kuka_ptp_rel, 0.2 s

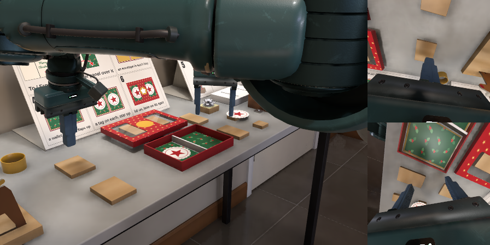R joints 89 40 -104 93 -91 75 -73, 491 -190 62, 1 1 -100, 81 58 2, 76. L joints 91 32 -105 77 -91 71 -135, 574 188 79, 13 0 -99, 1 100 0, 0. Torso joints 358. Base. Camera -86 539 398, 64 -67 -37, -73 -69 -1

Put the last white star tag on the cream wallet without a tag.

R: PTP_REL {A1 0.02, A2 5.29, A3 0.25, A4 -1.40, A5 0.51, A6 0.34, A7 -7.18}
R: GRIP(80.4)
L: PTP_REL {A1 0.08, A2 0.01, A3 0.00, A4 0.03, A5 0.05, A6 0.06, A7 0.00}
L: GRIP(0.1)
